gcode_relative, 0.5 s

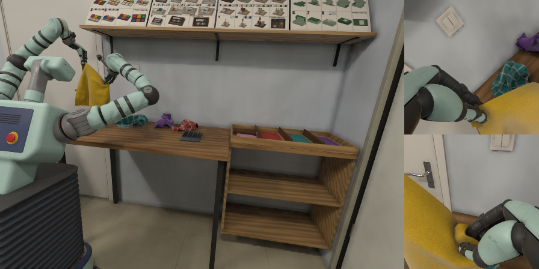R 510 -108 1105, 0 71 -71, 100 0 0, 0, tips 14 37 103, 18 49 105, 3 46 104. L 513 17 1209, -1 -17 -99, -100 9 0, 0, tips 13 -34 106, 18 -44 106, 3 -36 104. Base. Camera -587 -853 1158, 95 13 -27, 15 -99 6

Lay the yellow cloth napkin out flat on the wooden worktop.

T1 G91 G1 X1.6 Y-19.7 Z-26.5 A8.7 B-0.2 C-0.7 S28.6
T1 M100 (thumb) -0.8 -15.4 1.4
T1 M100 (index) -0.3 11.8 1.4
T1 M100 (middle) 0.0 10.9 0.7
